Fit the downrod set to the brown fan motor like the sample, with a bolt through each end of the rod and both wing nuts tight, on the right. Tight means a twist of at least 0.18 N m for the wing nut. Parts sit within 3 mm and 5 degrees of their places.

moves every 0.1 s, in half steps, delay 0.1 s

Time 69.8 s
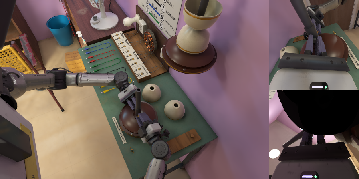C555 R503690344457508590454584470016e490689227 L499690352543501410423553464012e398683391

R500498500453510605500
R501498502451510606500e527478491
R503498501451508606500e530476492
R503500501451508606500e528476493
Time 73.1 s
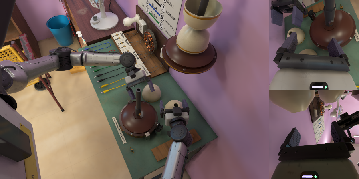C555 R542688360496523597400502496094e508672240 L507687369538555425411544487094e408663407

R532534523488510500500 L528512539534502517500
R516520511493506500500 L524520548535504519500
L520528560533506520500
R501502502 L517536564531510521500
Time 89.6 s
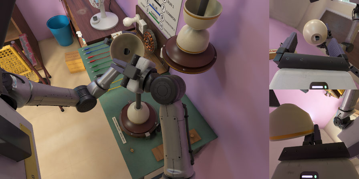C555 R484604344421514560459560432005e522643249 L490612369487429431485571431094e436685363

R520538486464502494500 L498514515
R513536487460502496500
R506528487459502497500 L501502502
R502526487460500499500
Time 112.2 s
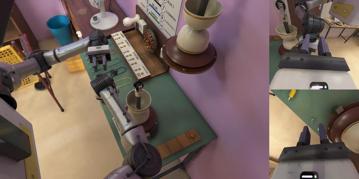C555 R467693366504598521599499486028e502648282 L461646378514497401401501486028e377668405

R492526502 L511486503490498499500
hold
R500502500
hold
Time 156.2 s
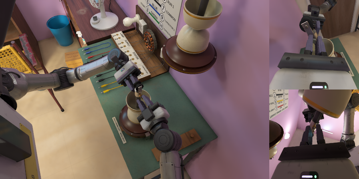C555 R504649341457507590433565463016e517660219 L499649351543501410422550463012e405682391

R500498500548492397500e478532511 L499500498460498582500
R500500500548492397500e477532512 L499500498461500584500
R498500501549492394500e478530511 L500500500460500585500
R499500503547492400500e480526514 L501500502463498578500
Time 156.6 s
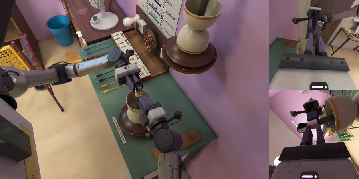C555 R504649341457507590500600492016e513667221 L499649351543501410411486457012e403677396

R494500510536494423500 L498500501476500549500
R491500520519498458500 L500500500494500513500
R493500516493502516500 L500500500515500470500
R499500505470504567500 L500500500531500435500
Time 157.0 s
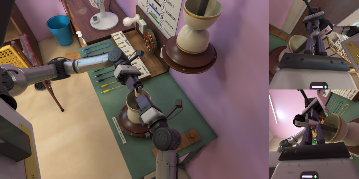C555 R503649343457507590551584518016e510671225 L499648351543501410423448463012e402674399

R501500497456506594500 L501500497538502419500
R501500497453508598500e522472487 L501500497539502416500
R500500500453508598500e525468487 L500500500539502416500
R500500500453508598500e522468489 L500500500539500416500
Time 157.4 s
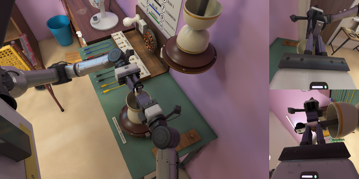C555 R503649344457507590498600491016e513667224 L499649351543501410410504457012e403678395

R500500500454508599500e520468490 L499500498539500416500
R500500500455508597500e523464491 L499500498539500416500
R500502500453508598500e523464491 L500500500540500415500
R502500499457506591500e519464493 L500500500537502422500
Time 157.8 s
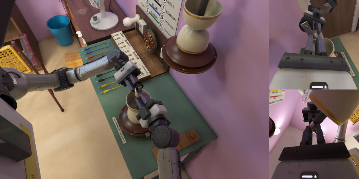C555 R503649344457507590434566464016e517660222 L499649351544501410431565467012e405683389

R502500499472504559500e511476496 L500500500524502451500
R500500500490502522500e505492497
hold
L499500498500500500500
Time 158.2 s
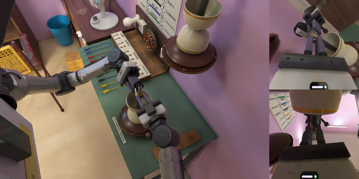C555 R503649344457507590413523457016e520655221 L499649351543501410460590482012e407685385

hold
hold
R506500490508500486500 L500500500
R509500483517498466500
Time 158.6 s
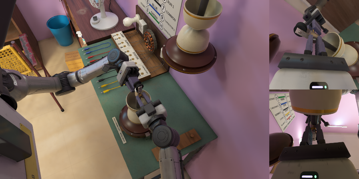C555 R503649344457507590413523457016e520655221 L499649351544501410460590482012e407685385

R507500484529496439500
R503500493538494415500
R500500500543492404500e481532507
R498500501545492403500e480530510
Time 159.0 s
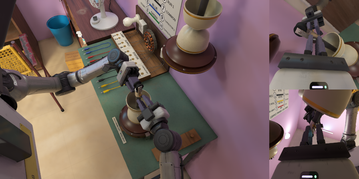C555 R504649341457507590432564463016e517661219 L499649351543501410460590482012e407685385

R500500500546492401500e478530511
R500500500546492401500e478530511
R500500500547492402500e479528512
R500500500547492402500e481526511
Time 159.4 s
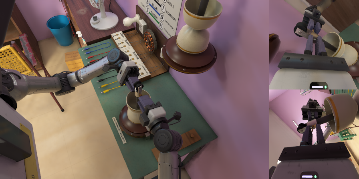C555 R504649341457508590495599489016e513667221 L499649351543501410460590482012e407685385

R500500500546492401500e481524511
R498500501546492401500e483522510
R500500500546492401500e485520509
R500500500546492401500e485518509
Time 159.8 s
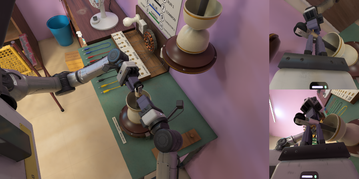C555 R504649341457508590561576523016e509672224 L499649351543501410460590482012e407685385

R500500500547492402500e485516509
R500500500547492402500e486516508
R498502501547492402500e486514508
R498500501544494406500
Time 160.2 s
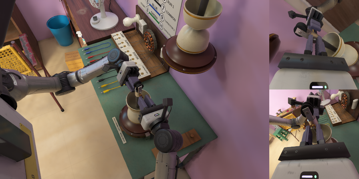C555 R505649341457508590590508542016e505676226 L499649351543501410460590482012e407685385

R494500510535496426500
R492500519519498458500
R493498516491502517500
R499500505466506572500
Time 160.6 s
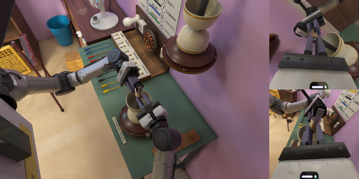C555 R503649343458507590578452540016e503678229 L499649351544501410460590482012e406685385

R502500499454508599500
R501502497453508605500e514486489
R500502500451508606500
R500500500450506604500
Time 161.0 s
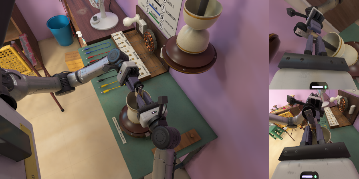C555 R503649344458507590590517541016e505676228 L499649351544501410460590482012e406685385

R500500500452506603500
R500500500452508603500
R500500500450508604500
R500500500450508604500e521476488
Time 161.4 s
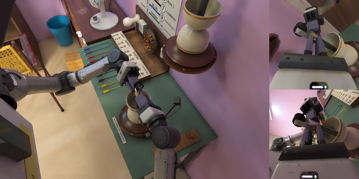C555 R503649344457507590551584518017e508673226 L499649351544501410460590482012e406685385

R502500499451508606500e522472487
R502500499451508606500
R500500500451508606500
R500500500453508598500
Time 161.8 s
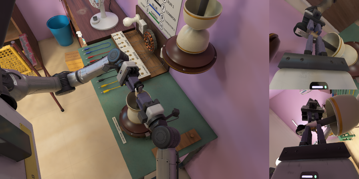C555 R503649344456507590479596482019e512667224 L499649351544501410460590482012e407685385

R500500500471506564500
R500500500488504526500
hold
hold
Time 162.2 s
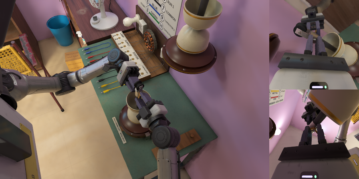C555 R503649344457507590439571465020e515664223 L499649351543501410460590482012e407685385

R500500500515498470500
R500500500529496439500
R500500500536494423500e487520505 L500500500502502499500
R500500500533494427500e488516507 L500500500500504500500
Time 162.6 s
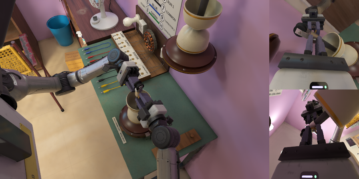C555 R503649344457507590456586473016e513666223 L499649351544501410460590482012e406685385

R500500500522496454500e491510505 L502500499500506500500
R500502500509498483500 L500500500500506500500
L500500500500506500500
hold
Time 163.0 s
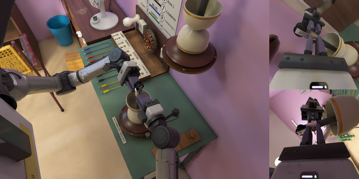C555 R503650344457507590490599487016e512668224 L499649352541501409460590484012e408685386

hold
hold
L500500500500500500515
L500500500500500500510
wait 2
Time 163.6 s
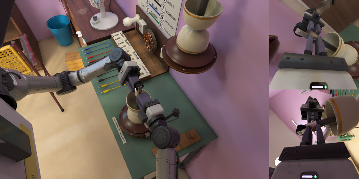C555 R503650344457507590489599487016e512668224 L499649352539501408460590484012e408684386

hold
hold
hold
hold
R508492481500500500524 L492492519500500500518
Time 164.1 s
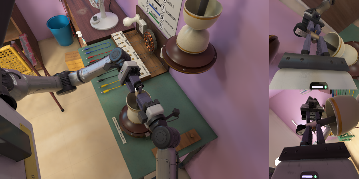C555 R503650344457507590489599487016e512668224 L499649352539501408460590484022e408684386

R515486463 L482484536
R512484446 L468482545
R500488442 L454486539
R485492437 L440492529
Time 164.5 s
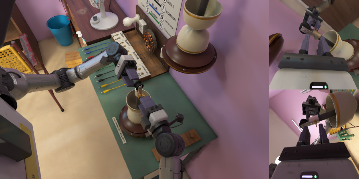C555 R505647336457507590489599487033e512668218 L494646359539501408460590484033e405683389

R474498441500500500500 L438500516
R475500459 L453502507
R488500479 L476500503
R497498495
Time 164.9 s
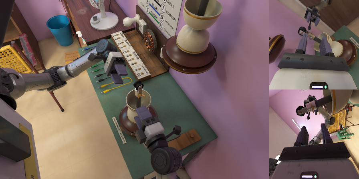C555 R501647325457507590489599487040e510667207 L483646362539501408460590484040e395683391

L501500502
hold
hold
hold
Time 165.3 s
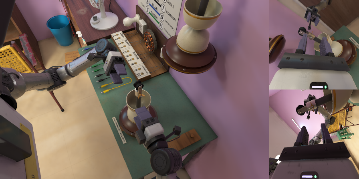C555 R501646325457507590490599487040e510667206 L483646362539501408460590484040e394683391

hold
hold
hold
hold
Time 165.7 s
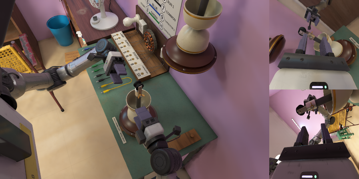C555 R501646325457507590490599487040e510667206 L483646362539501408460590484040e394683391

hold
hold
hold
hold
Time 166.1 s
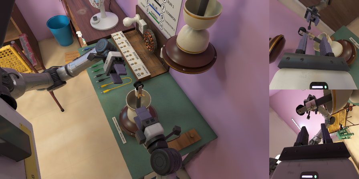C555 R501646325457507590490599487040e510667206 L483646362539501408460590484040e394683391

hold
hold
hold
hold
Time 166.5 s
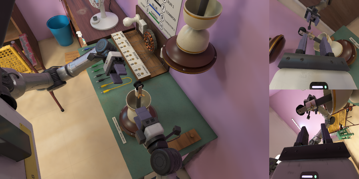C555 R501646325457507590490599487040e510667206 L483646362539501408460590484040e394683391

done
